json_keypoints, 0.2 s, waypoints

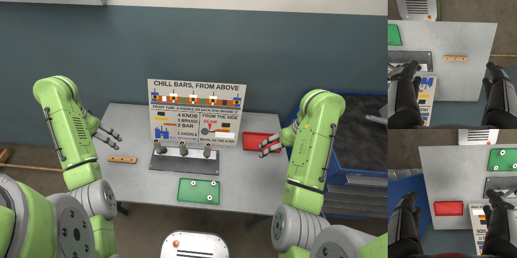R 439 -291 1042, 0 0 -100, 0 100 0, 126, tips 18 -74 147, 18 74 147, -18 74 147, -18 -74 147. L 420 398 1052, 0 0 -100, 0 100 0, 126, tips 18 74 147, 18 -74 147, -18 -74 147, -18 74 147. Base. Head 5 55. Camera 104 7 1635, 57 5 -82, 9 -100 0
{"right": {"points": [438.9, -290.9, 1162.2, 438.7, -364.0, 1042.2, 438.7, -217.9, 1042.1], "thumb": [18.4, -73.8, 146.7], "index": [18.4, 73.7, 146.7], "middle": [-18.4, 73.7, 146.7], "ring": [-18.4, -73.7, 146.7]}, "left": {"points": [420.7, 397.6, 1172.0, 420.6, 470.9, 1052.2, 420.1, 324.8, 1051.9], "thumb": [18.4, 73.9, 146.6], "index": [18.4, -74.0, 146.6], "middle": [-18.4, -74.0, 146.6], "ring": [-18.4, 74.0, 146.6]}, "base": [0.0, 0.0, 0.000], "head": [0.087, 0.960]}

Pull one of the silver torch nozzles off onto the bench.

{"right": {"points": [438.9, -291.0, 1162.1, 438.8, -364.1, 1042.2, 438.8, -218.0, 1042.1]}, "left": {"points": [424.7, 383.0, 1170.7, 424.7, 449.8, 1050.8, 424.2, 316.8, 1050.5], "thumb": [18.4, 67.5, 148.6], "index": [18.4, -65.1, 149.5], "middle": [-18.4, -65.1, 149.5], "ring": [-18.4, 65.1, 149.5]}, "base": [0.1, 0.1, 0.000], "head": [0.089, 0.960]}
